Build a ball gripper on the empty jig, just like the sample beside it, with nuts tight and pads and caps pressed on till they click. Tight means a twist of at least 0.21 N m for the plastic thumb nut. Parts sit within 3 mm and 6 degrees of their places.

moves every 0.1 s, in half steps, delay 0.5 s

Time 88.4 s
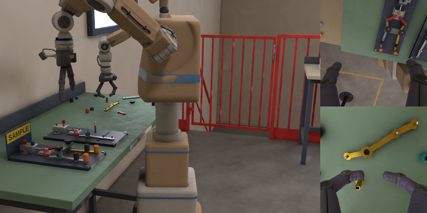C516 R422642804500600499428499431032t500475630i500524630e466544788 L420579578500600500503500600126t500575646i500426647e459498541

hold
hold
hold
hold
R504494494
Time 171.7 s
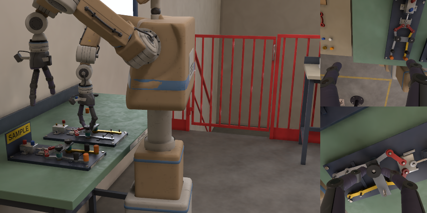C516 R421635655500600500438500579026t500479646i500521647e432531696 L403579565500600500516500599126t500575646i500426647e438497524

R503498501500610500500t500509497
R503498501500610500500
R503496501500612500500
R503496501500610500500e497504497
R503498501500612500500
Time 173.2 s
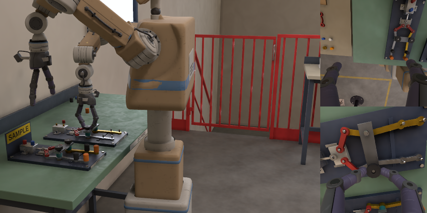C516 R421635655500600500583500444024t500479645i500520646e431541701 L403579565500600500516500599126t500575646i500426647e438497524

R503496501498610501500e497498499
R503496501498610501500e498502501
R503496503500614500500
R504496500500614500500
R504496500500604500500e502516504
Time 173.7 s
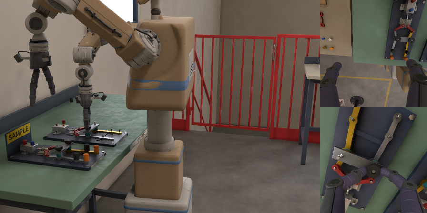C516 R421635655500600500498500400024t500479645i500520646e431541701 L403579565500600500516500599126t500575646i500426647e438497524

R504496500500568500500
hold
Rt500507498i500488496
R503496501498500501500t500508497i500486495
Rt500509497
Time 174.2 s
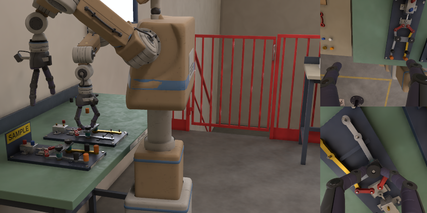C516 R421635655500600500411500454024t500479645i500520646e431544702 L403579565500600500516500599126t500575646i500426647e438497524

hold
Rt500506498i500490497
Rt500503499i500494498
R504496500501498502500t500502499i500497499
R504496500501494502500t500501500i500499500
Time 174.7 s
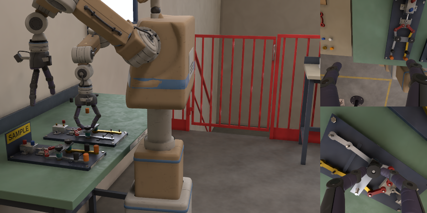C516 R421635655500600500404500473024t500479645i500520646e432544702 L403579565500600500516500599126t500575646i500426647e438497524

R503496501500476500500t500498500i500502500
R503496501500450500500t500497500i500502500
R503498503500422500500
R503498503500402500500
R502498504500388500500e498472490
R501496502500384500500i500501500
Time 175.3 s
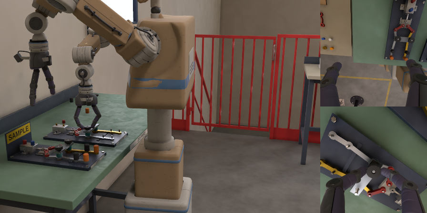C516 R421635655500600500405500470027t500478646i500521647e431544702 L403579565500600500516500599126t500575646i500426647e437497524

R503496501500382500500t500499500i500502500
R503498501500382500500
R503498503500382500500
R503496503500384500500e503470486
R503496503500382500500
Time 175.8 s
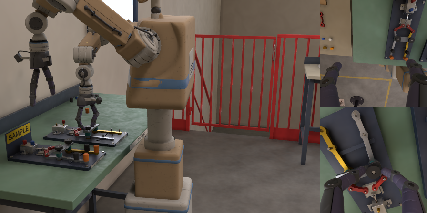C516 R421635655500600500445500417031t500476646i500523647e431540701 L403579565500600500516500599126t500575646i500426647e437497524

R503498501500382500500
R501498502500386500500
R501498502500384500500e502490488
R503496503500382500500e501494493
R503496501500384500500e500500496
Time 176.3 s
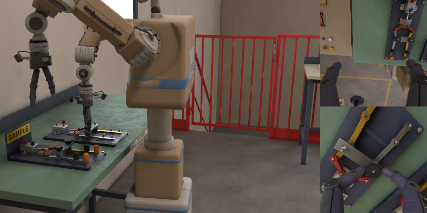C516 R421635655500600500543500410034t500475646i500525647e432534698 L403579565500600500516500599126t500575646i500426647e437497524

R503498501500382500500e500500500
R503498501500382500500e500500496
R503498503500384500500e500500500
R503496503500386500500e499504503
R503498503500386500500
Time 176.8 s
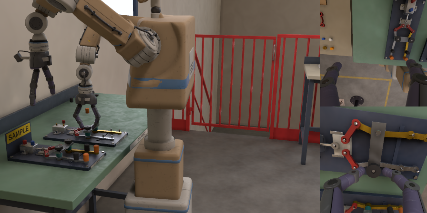C516 R421635655500600500599500489034t500475646i500525647e432529695 L403579565500600500516500599126t500575646i500426647e437496524

R503498501498384501500e500502500
R503498501498382501500e500502500
R503498501500384500500e499506503
R501496502500386500500e499504503
R503498501500384500500e499502503
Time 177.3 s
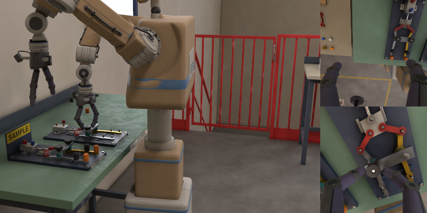C516 R421635655500600500552499585034t500475646i500525647e432529695 L403579565500600500516500599126t500575646i500426647e437497524

R503498501500382500500
R503498501500382500500
R503498503500400500500
R502498504500430500500
R501500502498460501500
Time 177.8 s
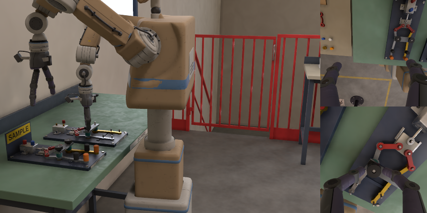C516 R421635655500600500454500589034t500475646i500525647e432529695 L403579565500600500516500599126t500575646i500426647e437497524

hold
R503498501500496500500
hold
hold
R503496501500504500500t500504500i500495500
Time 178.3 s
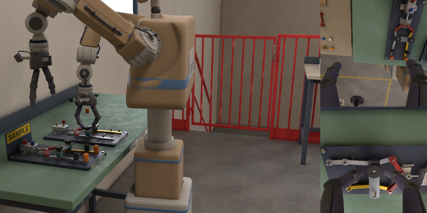C516 R421635655500600501403500526034t500475646i500525647e433525692 L403579565500600500516500599126t500575646i500426647e437497524

R503498503500512500500
R503498503498536501500t500504500i500495500
R503498501498560501500t500504501i500498500
R503498503500584500500t500501500i500496499
R503498501500600500500t500505498i500490497
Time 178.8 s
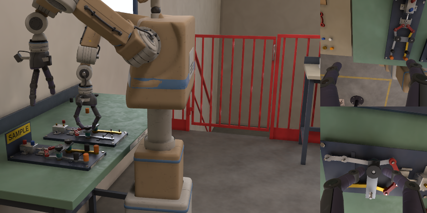C516 R421635655500600500402500522034t500475646i500525647e433525692 L403579565500600500516500599126t500575646i500426647e437497524

R503498501500610500500t500508496i500484494
R503498501500610500500t500509497
R503498501500612500500t500509497i500484495
R503496501501610502500i500485495
R503496501501612502500
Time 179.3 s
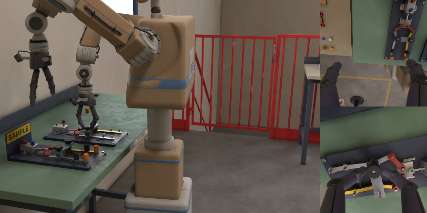C516 R421635655500600500424500565027t500479646i500522647e432529695 L403579565500600500516500599126t500575646i500426647e437497524

R503498501500610500500
R503496501500610500500
R503496501500612500500e500518506
R504496500500612500500
R503496501500612500500
